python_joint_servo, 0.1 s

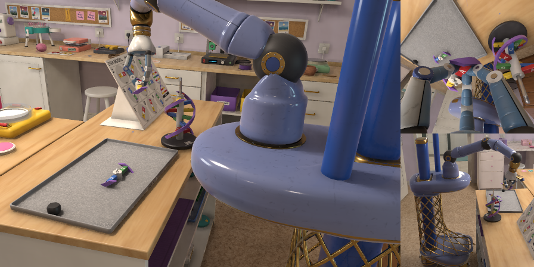R joints 15 65 -59 61 54 97 95, 486 -317 993, -12 30 -95, -94 -34 1, 6, tips 0 -22 146, 5 2 146, -5 2 146. Torso joints 590. Base. Camera 84 736 1270, 17 -91 -38, -98 -20 4
arm.servo_j([0.267, 1.139, -1.037, 1.060, 0.945, 1.699, 1.652])
arm.gripper.move(0.006)
arm.move_thumb(0.000, -0.022, 0.146)
arm.move_index(0.005, 0.002, 0.146)
arm.move_middle(-0.005, 0.002, 0.146)
torso.move(0.590)
base.move(0.000, 0.000, 0.000)

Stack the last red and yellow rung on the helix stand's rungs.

arm.servo_j([0.321, 1.120, -1.076, 0.997, 0.886, 1.794, 1.500])
arm.gripper.move(0.020)
arm.move_thumb(0.000, -0.001, 0.135)
arm.move_index(-0.023, -0.013, 0.122)
arm.move_middle(0.024, -0.014, 0.122)
